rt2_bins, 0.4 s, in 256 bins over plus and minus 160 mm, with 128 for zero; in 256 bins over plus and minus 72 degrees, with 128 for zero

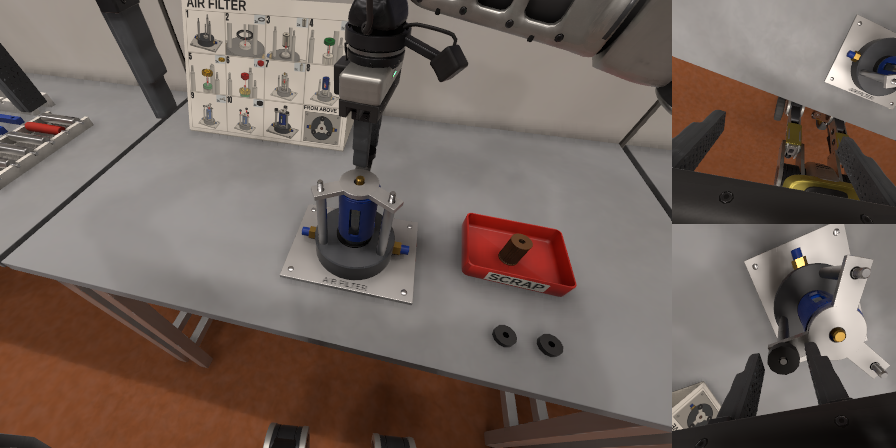R 470 -7 181, 0 0 -100, -96 28 0, 41. L 331 229 314, 0 0 -100, 0 -100 0, 110. Base. Head 5 50. Camera 117 7 427, 64 6 -77, 9 -100 0

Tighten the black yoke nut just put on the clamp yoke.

0 128 128 128 128 128 128 177 128 128 128 128 128 128 0 128 128 128 128 128
